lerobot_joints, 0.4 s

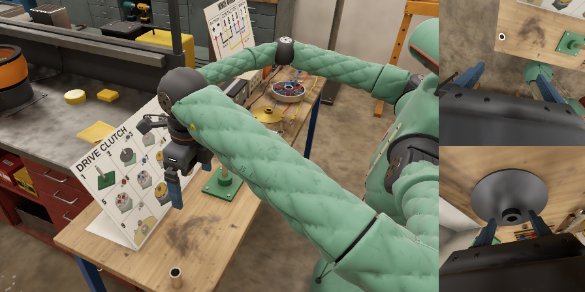R joints 98 9 -99 71 -56 99 -118, 791 134 38, -47 0 -88, 0 -100 0, 68. L joints 15 111 8 106 117 -105 19, 529 630 328, 0 0 -100, 0 -100 0, 110. Torso joints 506. Base. Camera 253 1045 807, 36 -70 -61, -90 -44 -2
{"right_j1.pos": 97.8, "right_j2.pos": 8.7, "right_j3.pos": -98.8, "right_j4.pos": 70.5, "right_j5.pos": -55.9, "right_j6.pos": 98.8, "right_j7.pos": -118.3, "right_grip.pos": 62, "left_j1.pos": 14.8, "left_j2.pos": 110.7, "left_j3.pos": 7.9, "left_j4.pos": 106.4, "left_j5.pos": 116.5, "left_j6.pos": -105.1, "left_j7.pos": 18.8, "left_grip.pos": 100, "t1.pos": 506.3, "forward.pos": 0.0, "left.pos": 0.0, "turn_left.pos": 0.0}

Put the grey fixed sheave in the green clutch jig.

{"right_j1.pos": 97.5, "right_j2.pos": 8.6, "right_j3.pos": -98.8, "right_j4.pos": 70.5, "right_j5.pos": -56.1, "right_j6.pos": 98.7, "right_j7.pos": -118.4, "right_grip.pos": 26, "left_j1.pos": 14.8, "left_j2.pos": 110.7, "left_j3.pos": 7.9, "left_j4.pos": 106.4, "left_j5.pos": 116.5, "left_j6.pos": -105.1, "left_j7.pos": 18.8, "left_grip.pos": 100, "t1.pos": 506.3, "forward.pos": 0.0, "left.pos": 0.0, "turn_left.pos": 0.0}
